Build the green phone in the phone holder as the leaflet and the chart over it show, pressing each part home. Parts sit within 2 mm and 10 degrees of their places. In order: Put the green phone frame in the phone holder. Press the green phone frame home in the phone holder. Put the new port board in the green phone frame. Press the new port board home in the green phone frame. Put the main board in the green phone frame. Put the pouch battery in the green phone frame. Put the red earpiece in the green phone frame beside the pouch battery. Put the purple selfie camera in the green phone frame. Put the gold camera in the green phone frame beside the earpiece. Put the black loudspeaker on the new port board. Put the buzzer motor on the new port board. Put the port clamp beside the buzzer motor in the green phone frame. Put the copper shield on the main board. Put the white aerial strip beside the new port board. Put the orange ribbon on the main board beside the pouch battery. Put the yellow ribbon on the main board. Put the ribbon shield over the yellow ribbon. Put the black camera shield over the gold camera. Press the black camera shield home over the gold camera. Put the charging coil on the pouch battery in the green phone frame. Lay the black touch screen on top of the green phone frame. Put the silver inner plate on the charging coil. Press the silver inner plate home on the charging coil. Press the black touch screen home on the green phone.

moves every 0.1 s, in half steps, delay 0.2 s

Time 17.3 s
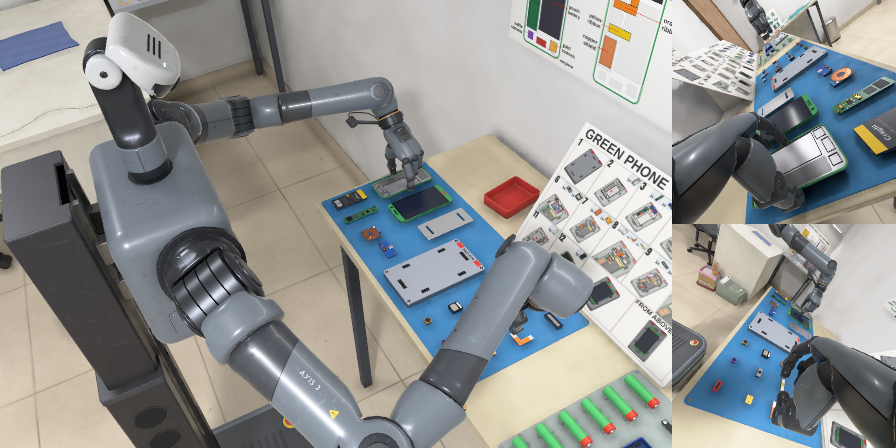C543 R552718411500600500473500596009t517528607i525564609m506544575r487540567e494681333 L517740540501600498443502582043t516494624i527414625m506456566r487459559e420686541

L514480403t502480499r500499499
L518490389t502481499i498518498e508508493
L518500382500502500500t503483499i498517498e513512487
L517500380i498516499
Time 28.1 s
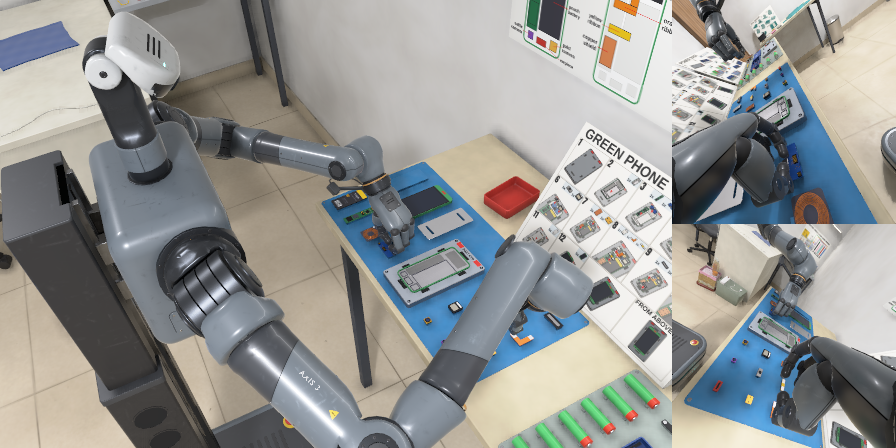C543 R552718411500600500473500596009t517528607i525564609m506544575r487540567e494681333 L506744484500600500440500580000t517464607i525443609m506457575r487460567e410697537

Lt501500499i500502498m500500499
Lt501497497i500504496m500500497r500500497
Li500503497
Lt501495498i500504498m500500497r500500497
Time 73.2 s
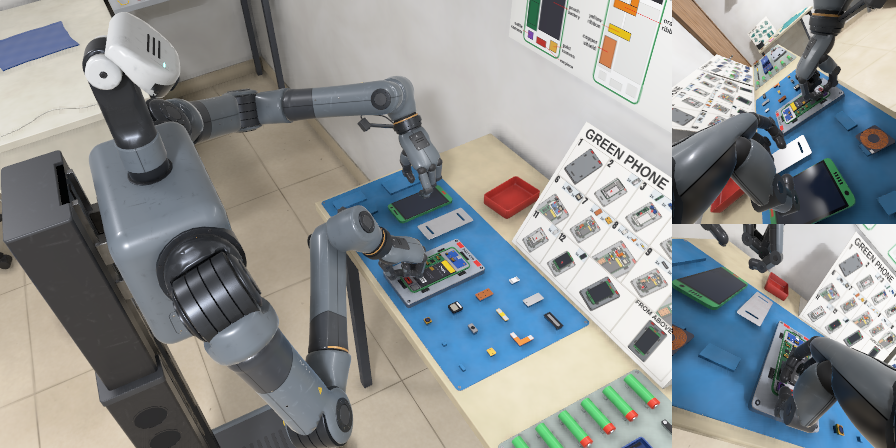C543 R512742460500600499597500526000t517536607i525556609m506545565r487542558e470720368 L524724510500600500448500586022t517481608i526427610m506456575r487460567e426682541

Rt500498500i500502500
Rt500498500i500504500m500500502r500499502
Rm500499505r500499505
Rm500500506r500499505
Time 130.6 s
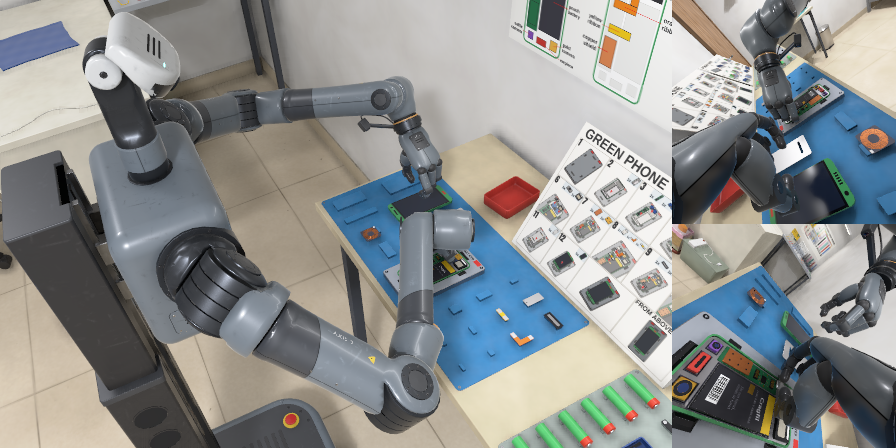C543 R536741473524596510474496597000t517535608i525556609m506544566r487542558e503693361 L524724510500600500448500586022t517481608i526427610m506456575r487460567e426682541

Rt500499500i500503500m500500504r500499503
Rm500500506r500499505
Rm500500506r500499506
Rm500500505r500499505
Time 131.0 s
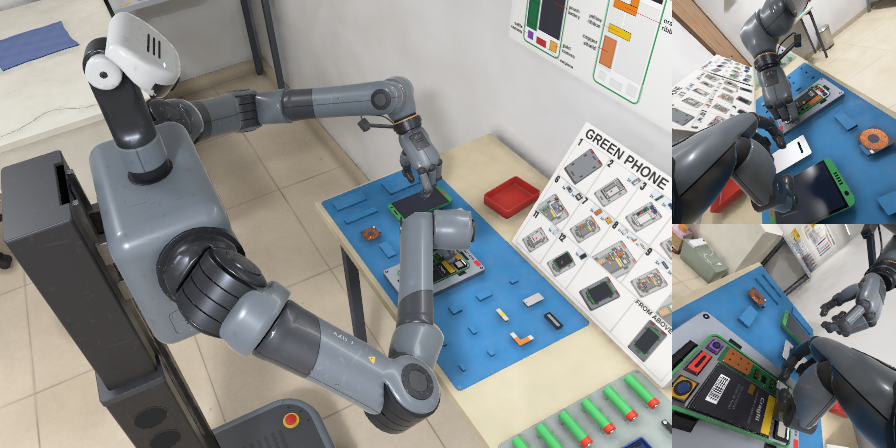C543 R536741473524596510474496597003t517533608i525559609m506544568r487541560e503693361 L524724510500600500448500586022t517481608i526427610m506456575r487460567e426682541

hold
R500498500m500500502r500500502
R500492500
R498488501m500500501
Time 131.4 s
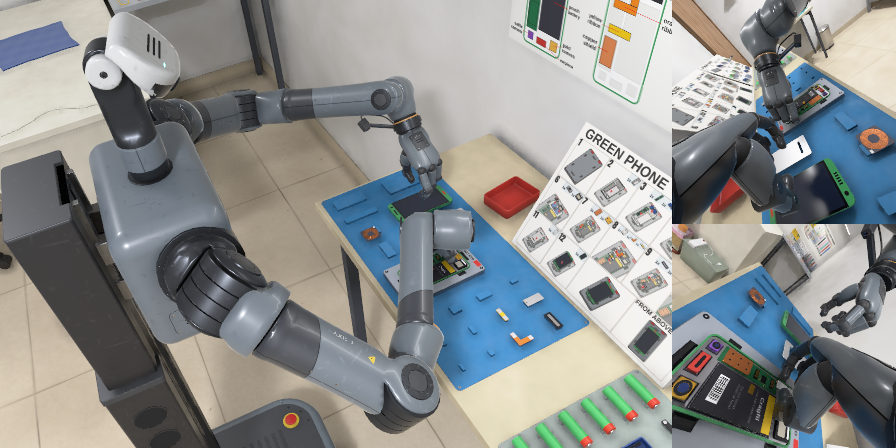C543 R536741473524596510474496597002t517533608i525560609m506544574r487540566e503693361 L524724510500600500448500586022t517481608i526427610m506456575r487460567e426682541

R497492511
R496498521
R496504516
R499506505
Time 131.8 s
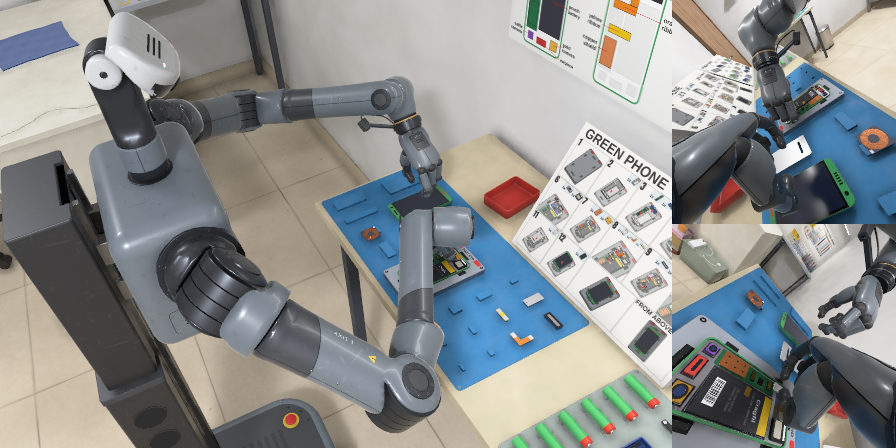C543 R535739474524596510474496597002t517533608i525560609m506544575r487540567e503692362 L524724510500600500448500586022t517481608i526427610m506456575r487460567e426682541

R500508500
R500510500
hold
hold
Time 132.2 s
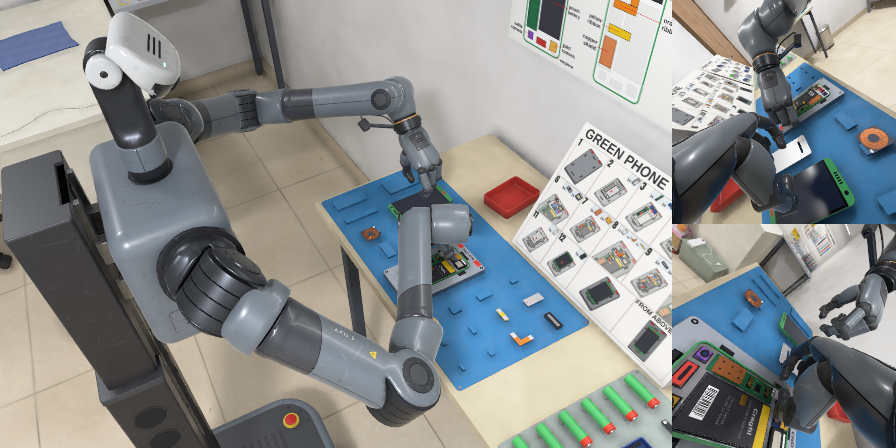C543 R535740476524596510474496597002t517533608i525560609m506544575r487540567e504693364 L524724510500600500448500586022t517481608i526427610m506456575r487460567e426682541

R500494500
R500482500t500499501
R500478500
R500484500
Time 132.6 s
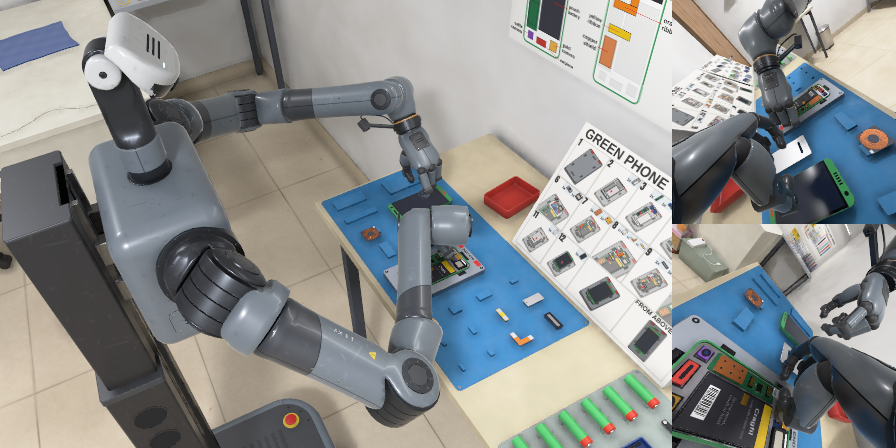C543 R535741476524596510474496597002t517533607i525560609m506544575r487540567e503693364 L524724510500600500448500586022t517481608i526427610m506456575r487460567e426682541

R500492500
R500496500
hold
hold
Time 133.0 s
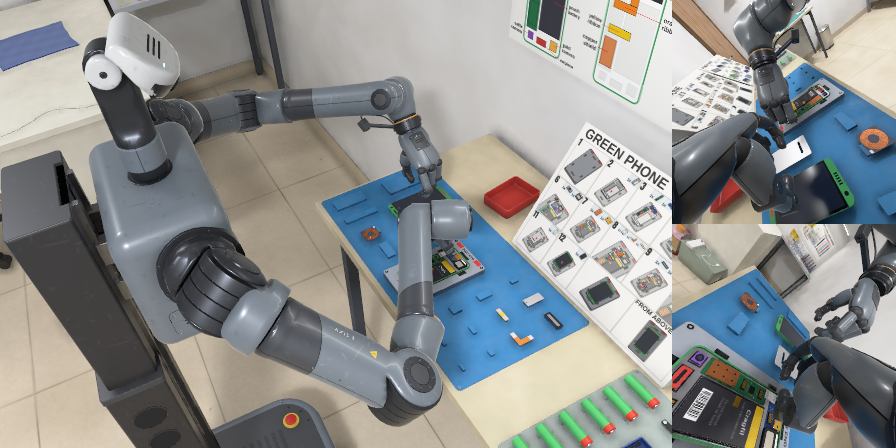C543 R535737476524596510474496597003t517533608i525560609m506544575r487540567e504692364 L524724510500600500448500586022t517481608i526427610m506456575r487460567e426682541

R507494484t500498500i500503500
R516490465t500492500i501508500
R530492438t500490500i501510500
R540494415499500503500t500492500
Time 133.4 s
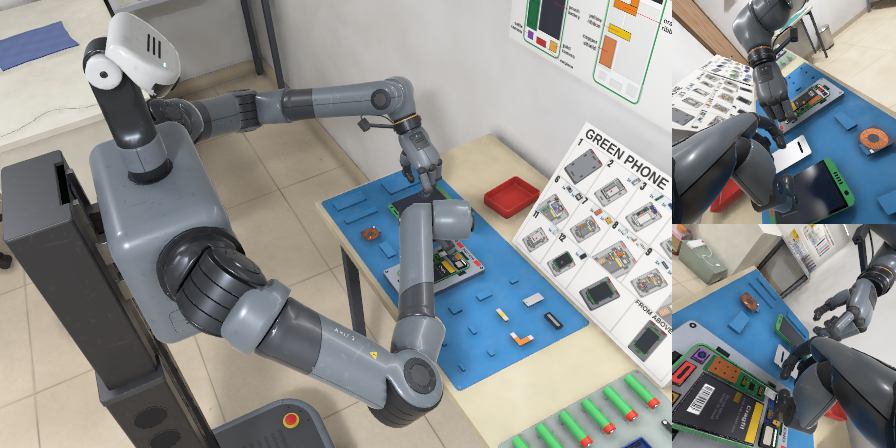C543 R536736473524596510474496597007t517530608i525563609m506544575r487540567e504691361 L524724510500600500448500586022t517481608i526427610m506456575r487460567e426682541

R547496400
R552498392
R553500389
R554500391499500503500
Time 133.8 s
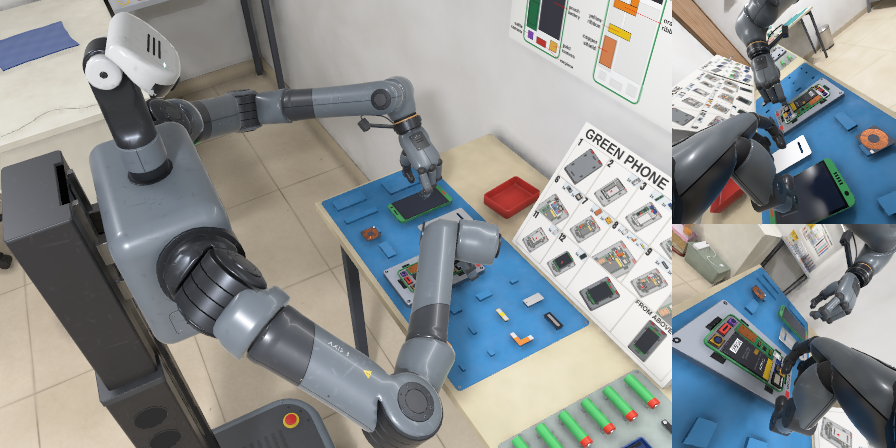C543 R545735455523597510474496597018t517523608i526570609m506544575r487540567e503686350 L524724510500600500448500586022t517481608i526427610m506456575r487460567e426682541

R554502391
R552504392
R546514405498498501500
R539522421e493486484
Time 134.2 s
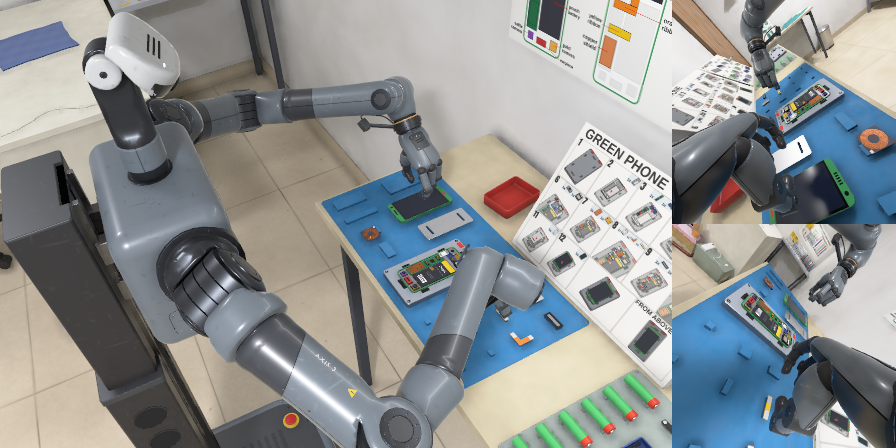C543 R556735432522597511474495597018t517522608i526570609m506544575r487540567e498679337 L524724510500600500448500586022t517481608i526427610m506456575r487460567e426682541

R524526451
R513522476498500501500
R504514491
R501506497
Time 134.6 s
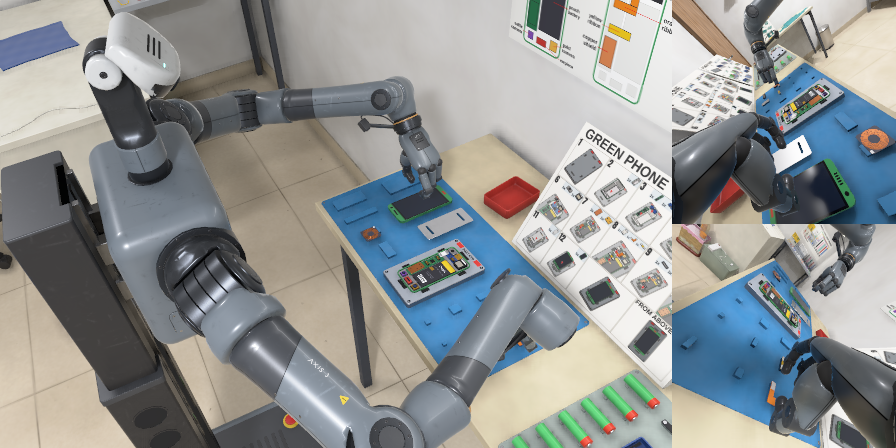C543 R563739417522597511473495596018t517522608i526570609m506544575r487540567e496677333 L524724510500600500448500586022t517481608i526427610m506456575r487460567e426682541

R498502501
hold
hold
R500500500
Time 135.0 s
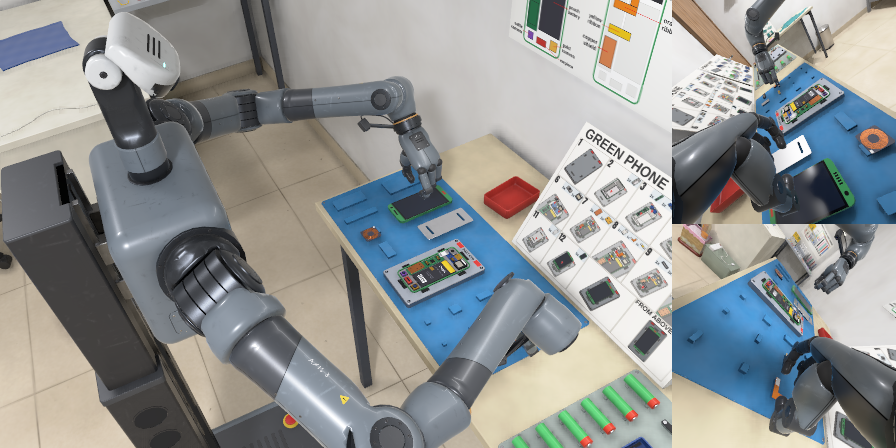C543 R563740417522597510473496596018t517522608i526570609m506544575r487540567e496677333 L524724510500600500448500586022t517481608i526427610m506456575r487460567e426682541

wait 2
R500506500
R500512500
R500512500500502500500
R500510500
R499506498
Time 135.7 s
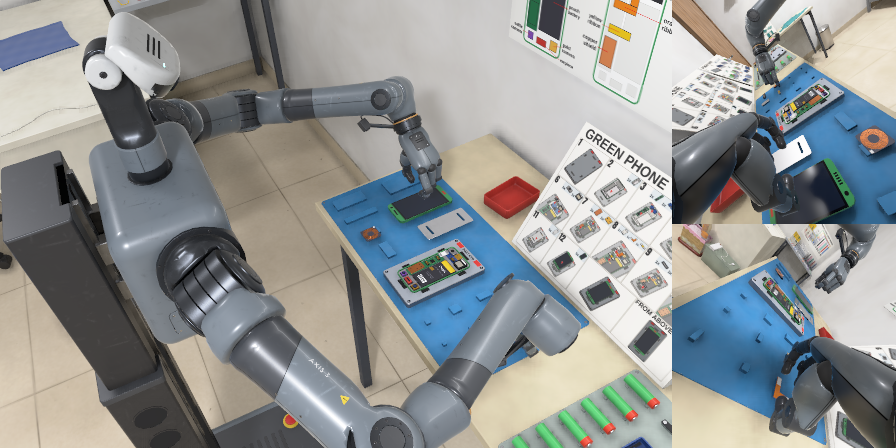C543 R563742417522597510473496596018t517522608i526570609m506544575r487540567e496678334 L524724510500600500448500586022t517481608i526427610m506456575r487460567e426682541

R499504498
hold
hold
hold
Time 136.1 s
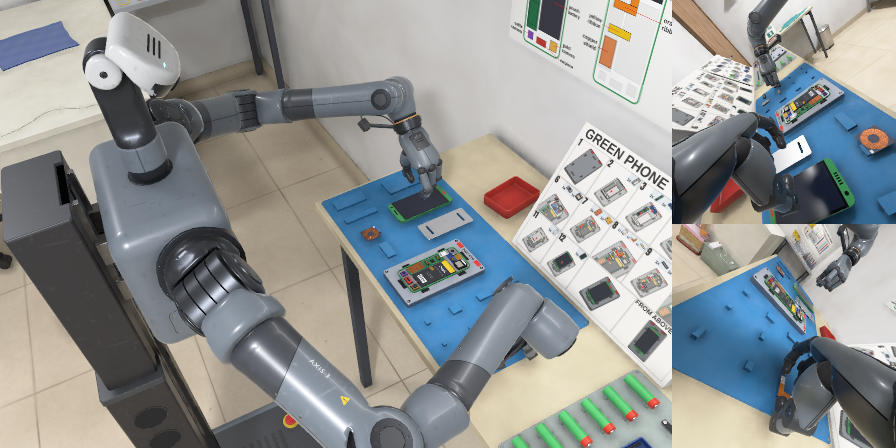C543 R563743417522597510474496597018t517522608i526570609m506544575r487540567e495679334 L524724510500600500448500586022t517481608i526427610m506456575r487460567e426682541

Rt500505500i499495500
hold
Ri499495500
Rt500499500i500499500
Rt501500499i500497498m500500499r500500499
Rt501502498i500496497m500500497r500500497
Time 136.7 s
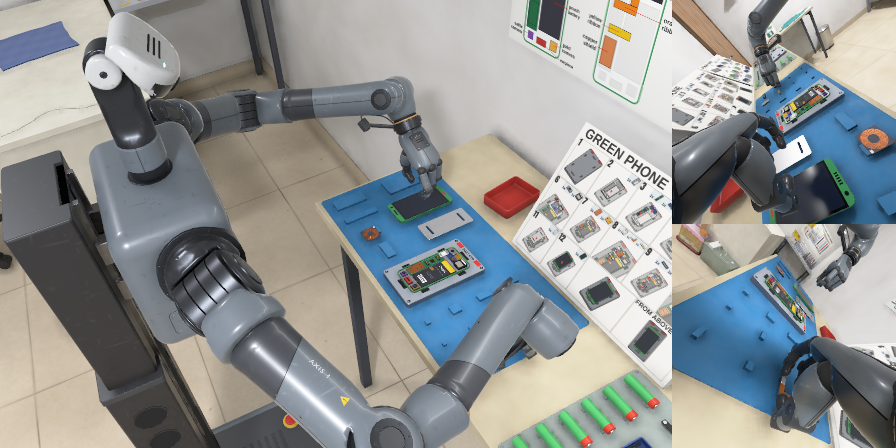C543 R563743417522597510474496597013t517526608i526567610m506544575r487540567e495679334 L524724510500600500448500586022t517481608i526427610m506456575r487460567e426682541

Ri500497498
Rt500504499i500496499m500500497r500500497
Rm500500497r500500497
Ri500495499m500500497r500500497
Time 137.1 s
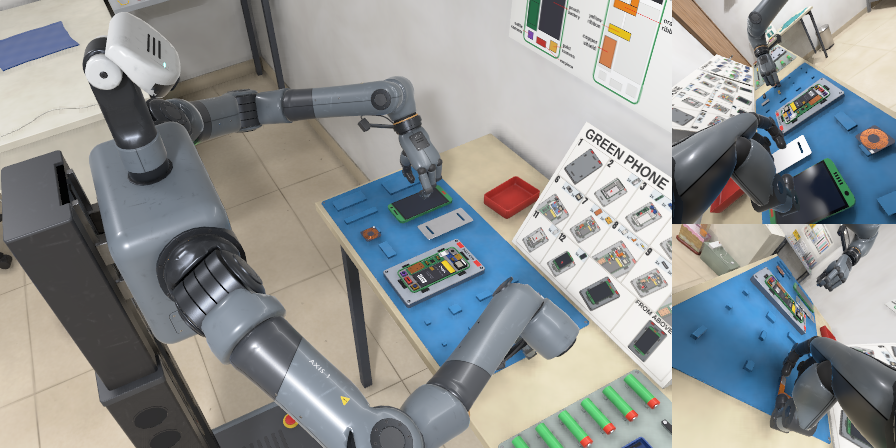C543 R563743417522597510474496597014t517525608i526566609m506544572r487540564e495679334 L524724510500600500448500586022t517481608i526427610m506456575r487460567e426682541

R500496500m500500497r500500497
R500492500
R498484504m500500497r500501498
R491476512
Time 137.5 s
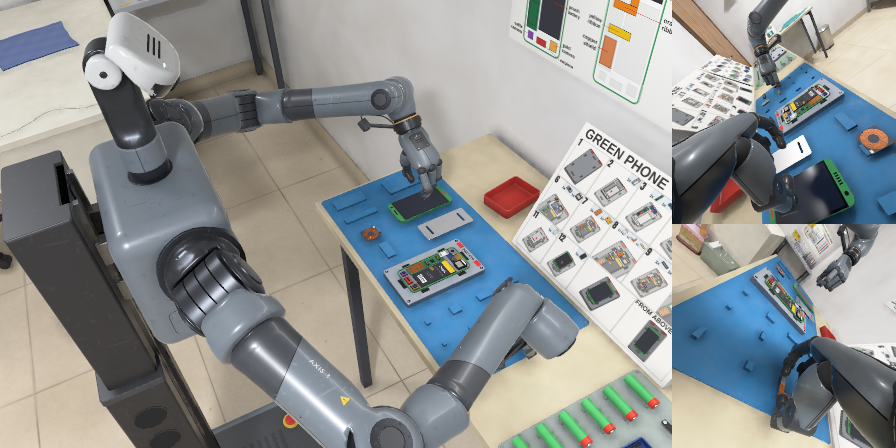C543 R563743417522597510474496597014t517525608i526566610m506544569r487540561e495679334 L524724510500600500448500586022t517481608i526427610m506456575r487460567e426682541

R482472532
R467474557
R454482579
R448490592
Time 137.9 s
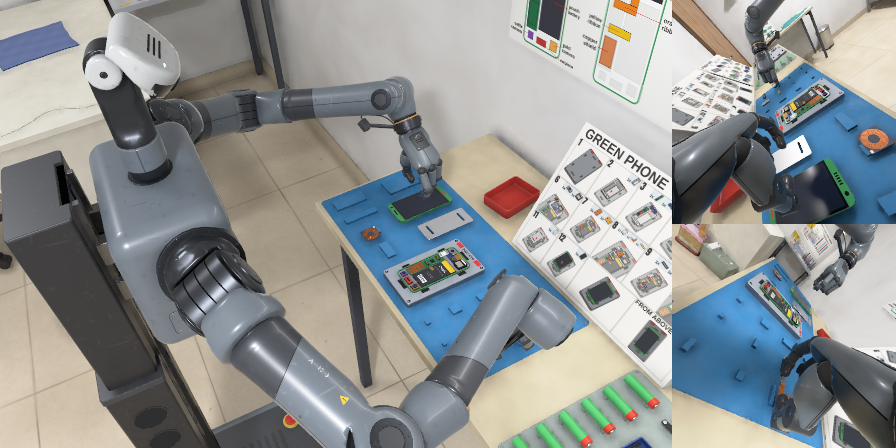C543 R561739420522597510474496597014t517525608i526566610m506544566r487541559e496677333 L524724510500600500448500586022t517481608i526427610m506456575r487460567e426682541

R443496597
R442498598
R441500596
R442500595
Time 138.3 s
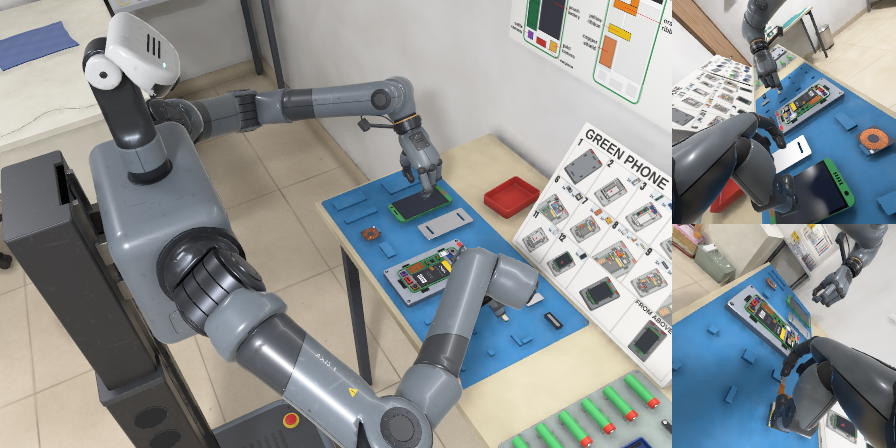C543 R551736438522597509474496597013t517525608i526566610m506544566r487541559e499681339 L524724510500600500448500586022t517481608i526427610m506456575r487460567e426682541

R447500590
R452502580
R463504559
R476506538
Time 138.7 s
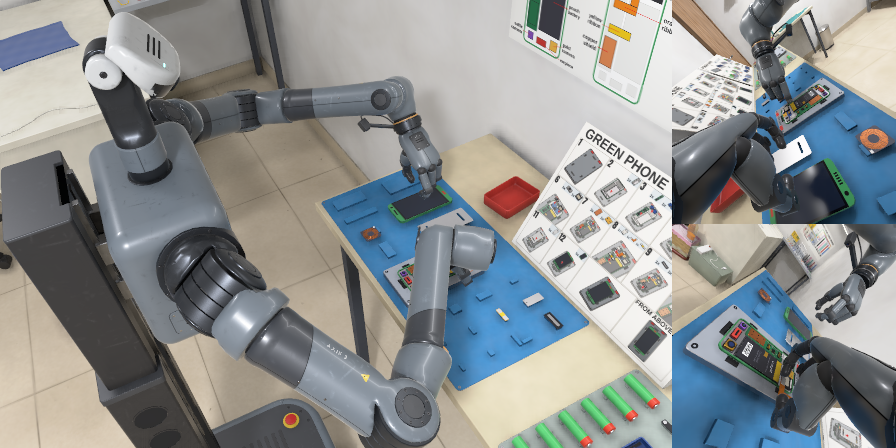C543 R539737459522597509474497597013t517525608i526566610m506544566r487541559e502687350 L524724510500600500448500586022t517481608i526427610m506456575r487460567e426682541

R488506519
hold
R500502500501498502500
hold
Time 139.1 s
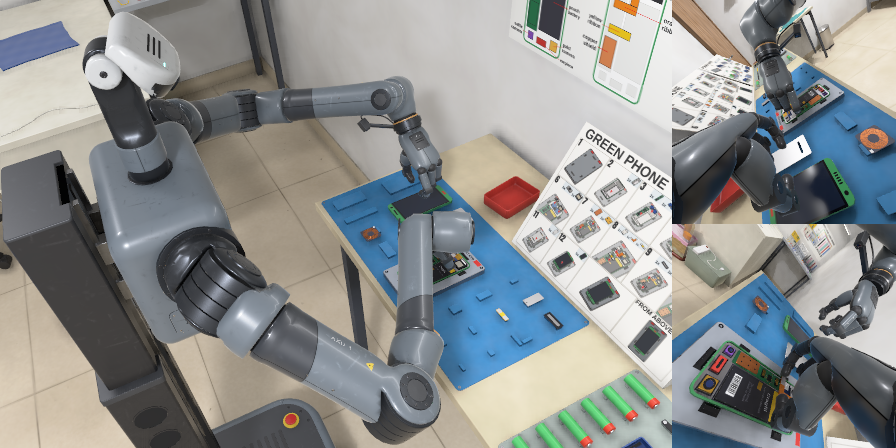C543 R533738468522597509474497597013t517525608i526566610m506544566r487541559e503691357 L524724510500600500448500586022t517481608i526427610m506456575r487460567e426682541

R500500500500500500500
hold
hold
hold
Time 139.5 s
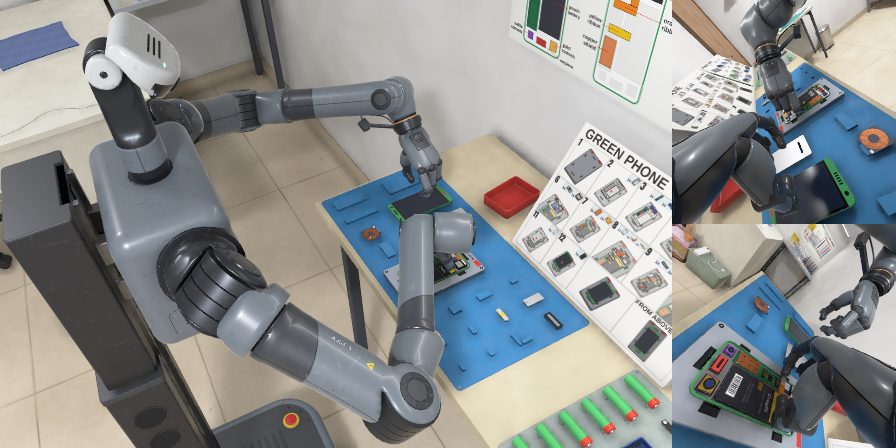C543 R533738468521597510474496596013t517525608i526566610m506544566r487541559e503691357 L524724510500600500448500586022t517481608i526427610m506456575r487460567e426682541

R500504500
R498508501
R498510501
R500508500
R500506500
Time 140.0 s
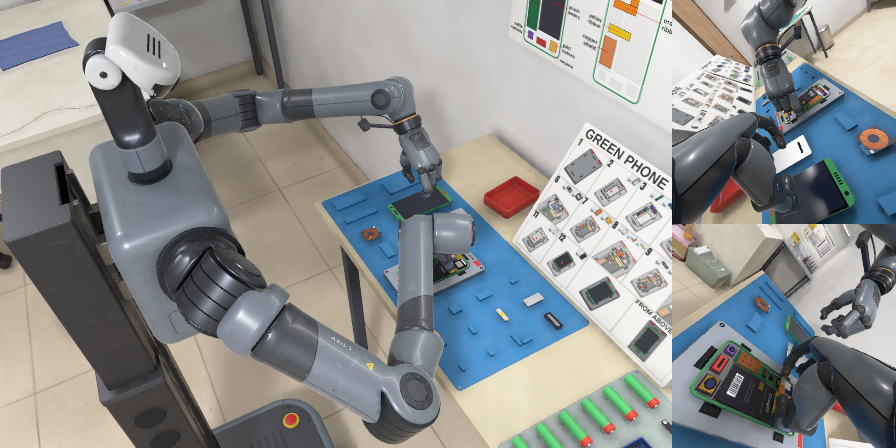C543 R533739468521597509474496596013t517525608i526566610m506544566r487541559e502691357 L524724510500600500448500586022t517481608i526427610m506456575r487460567e426682541

R500504500
hold
hold
hold
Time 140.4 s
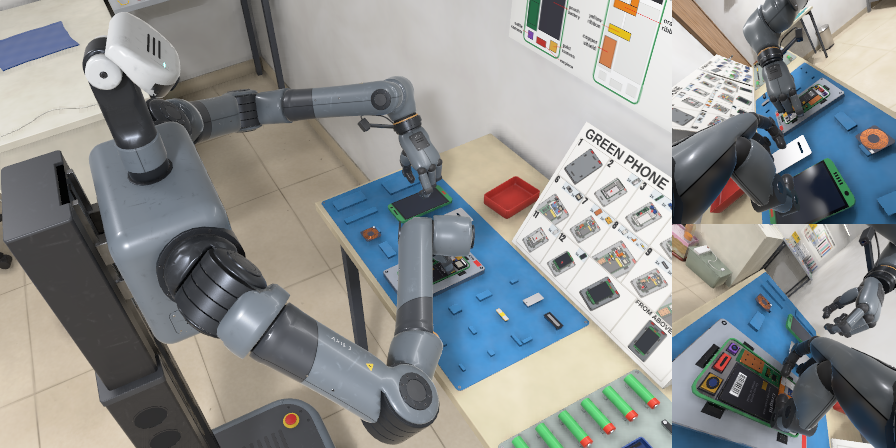C543 R533741468521597509474496596013t517525608i526566610m506544566r487541559e502692357 L524724510500600500448500586022t517481608i526427610m506456575r487460567e426682541

Rt500502499i500498499
Rt501500500i500499500
Rt500499500i500501500
Rt500498500i500502500
Rt499497500i500503500
Rt500499500m500500504r500499504
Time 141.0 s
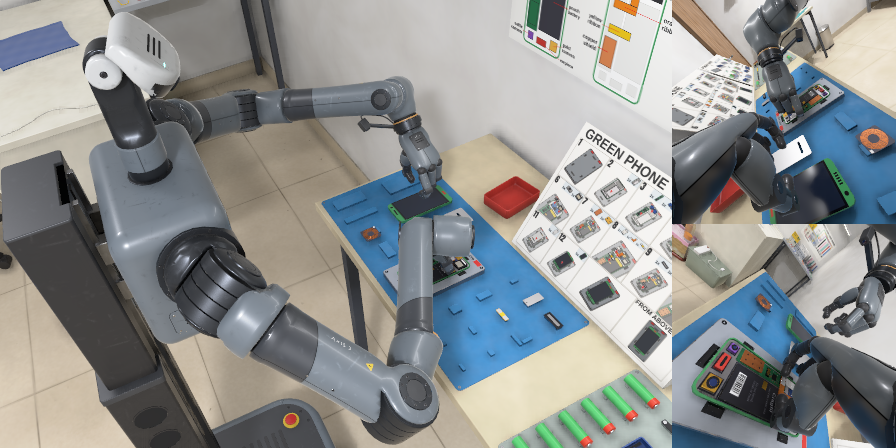C543 R533741468521597509474496596014t517525608i526566610m506544566r487541559e502692357 L524724510500600500448500586022t517481608i526427610m506456575r487460567e426682541

Rm500500506r500499505
Ri500500499m500500506r500499506
R500496500m500500505r500500504
R500490500r500500503
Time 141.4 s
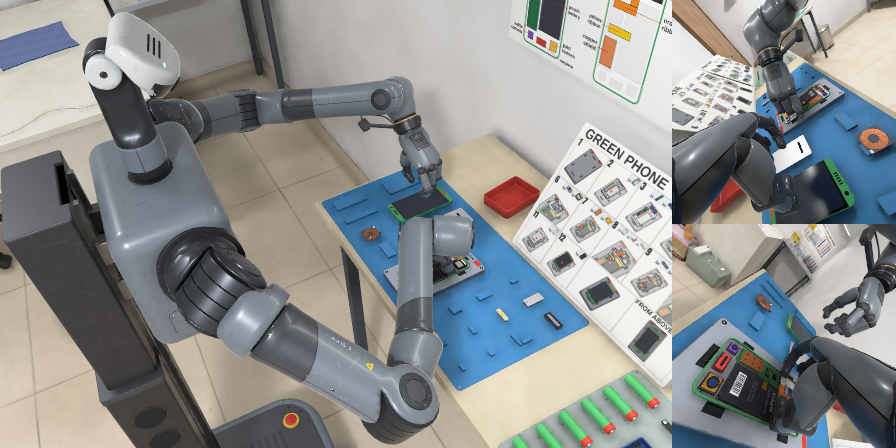C543 R533741468521597509474496596017t517523608i526569610m506544571r487540563e502692357 L524724510500600500448500586022t517481608i526427610m506456575r487460567e426682541

R501490509m500500502
R505496525
R507502528
R506504518
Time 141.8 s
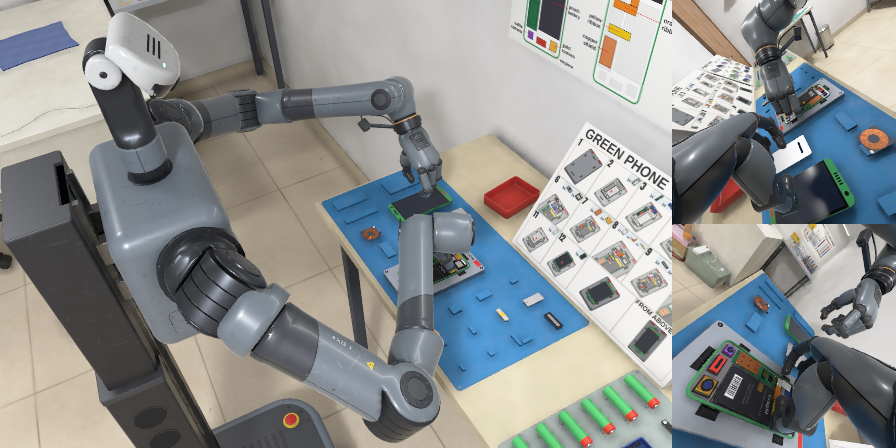C543 R533739470521597510474496596017t517523608i526568609m506544574r487540566e503691358 L524724510500600500448500586022t517481608i526427610m506456575r487460567e426682541

R502508503
R499510498
R499508498
hold
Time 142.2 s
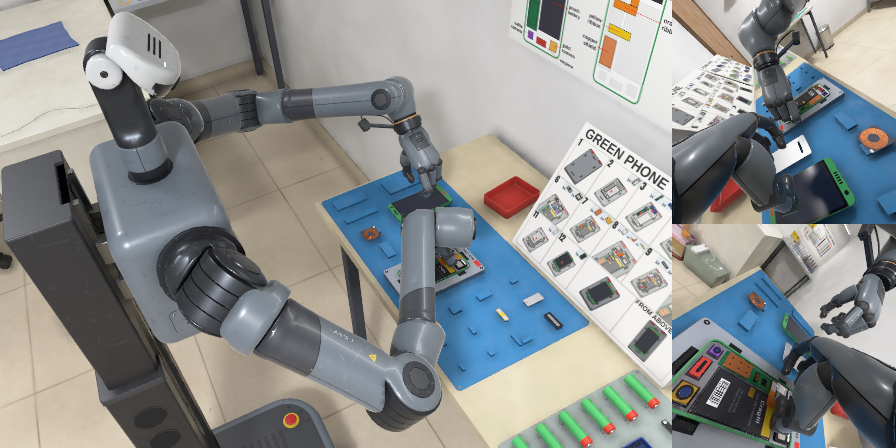C543 R535740473521597509474497596016t517523608i526568609m506544575r487540566e504692362 L524724510500600500448500586022t517481608i526427610m506456575r487460567e426682541

R498500501t501500500
R497488499
R499480498
R502480499
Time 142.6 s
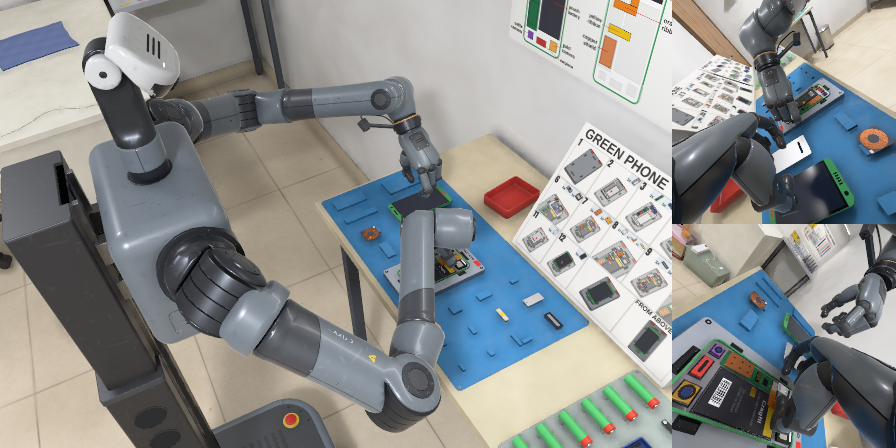C543 R534740473521597509474497596016t517524607i526568609m506544575r487540566e503692362 L524724510500600500448500586022t517481608i526427610m506456575r487460567e426682541

R500488500
R500494500
hold
hold
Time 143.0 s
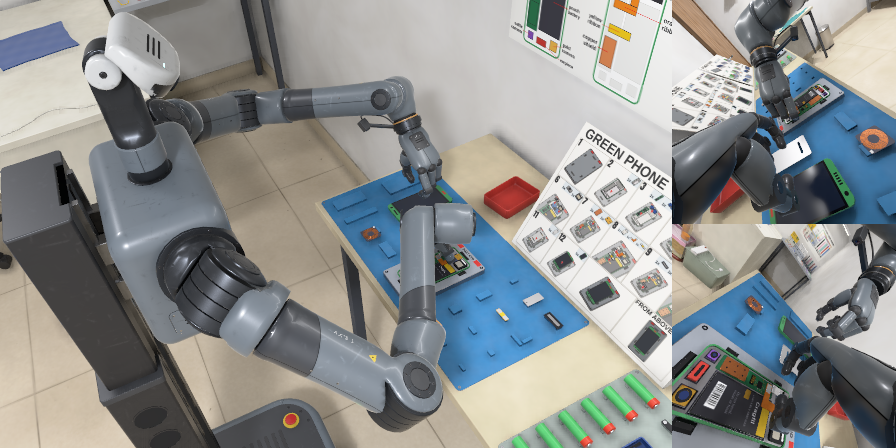C543 R534737473521597509474496596016t518524607i526568609m506544575r487540566e504691361 L524724510500600500448500586022t517481608i526427610m506456575r487460567e426682541

R500498500
hold
hold
R500498500
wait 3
R509494488t499498500i500502500
R518490471
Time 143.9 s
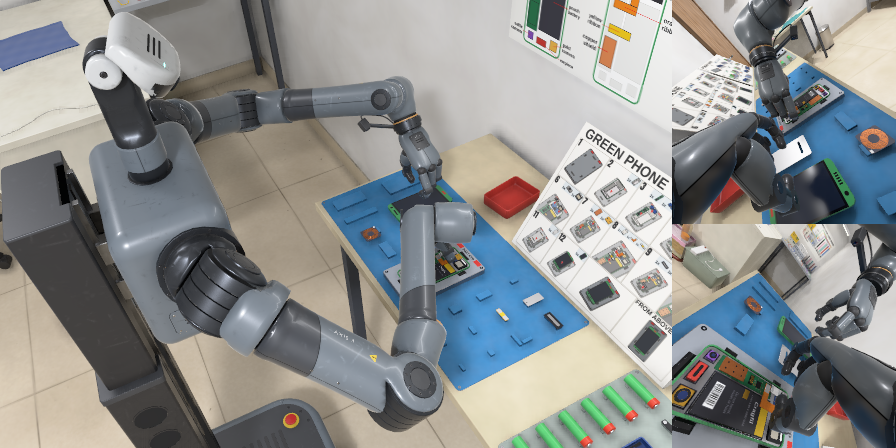C543 R534737473521597509474496596016t518524607i526568609m506544575r487540566e504691361 L524724510500600500448500586022t517481608i526427610m506456575r487460567e426682541

R531492447
R544496425
R555498412
R559498407e492464444
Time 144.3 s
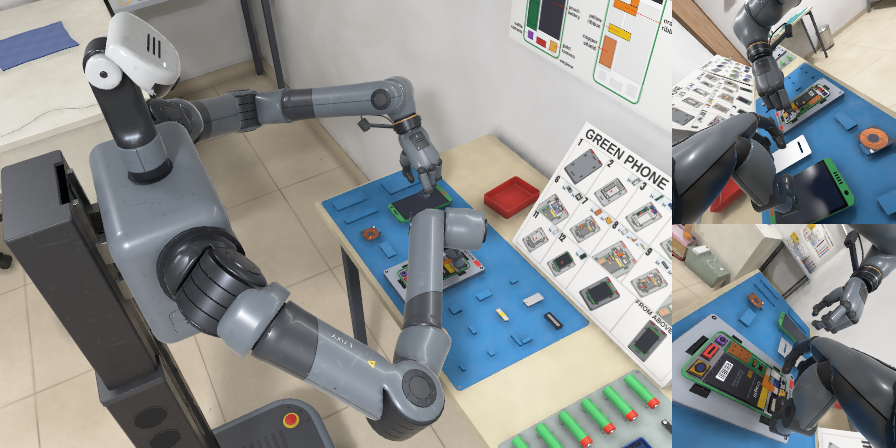C543 R539735465522597510474496596019t517522607i526570609m506544575r487540566e504689356 L524724510500600500448500586022t517481608i526427610m506456575r487460567e426682541

R559502404
R559504407
R550514419
R542522433
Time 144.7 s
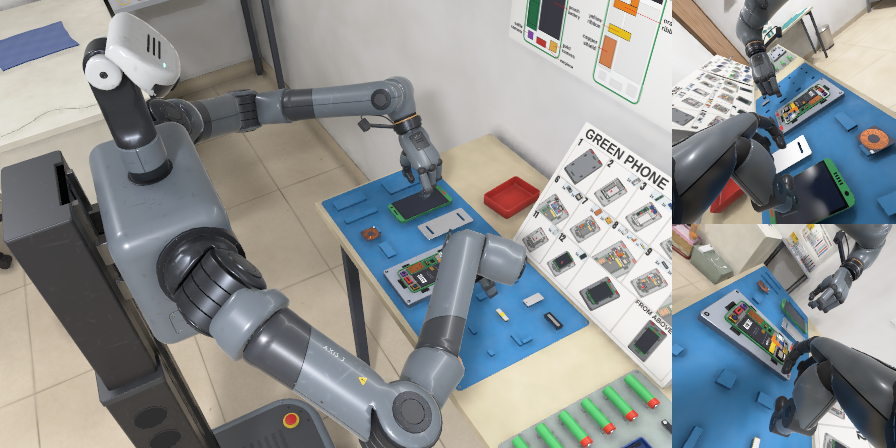C543 R552735444521597510474496596019t517522607i526570609m506544575r487540566e502682344 L524724510500600500448500586022t517481608i526427610m506456575r487460567e426682541

R526526457
R513522478
R505514492
hold
